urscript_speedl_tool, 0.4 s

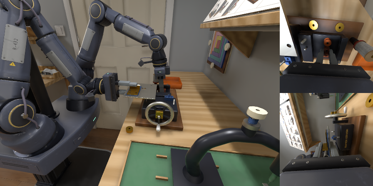R -25 210 471, 99 1 -17, -1 100 0, 24. L 109 268 592, 14 99 -2, 17 0 99, 17. Base. Camera 335, 0 44 90, 100 1 0

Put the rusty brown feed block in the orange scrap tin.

speedl(in_tool([0.000, 0.000, 0.000, 0.00, 0.00, 0.00]), a=5) # right
rq_move(255) # right
speedl(in_tool([-0.013, 0.003, -0.081, 0.00, 0.00, 0.00]), a=5) # left
rq_move(255) # left
set_base([0.000, 0.000, 0.000])
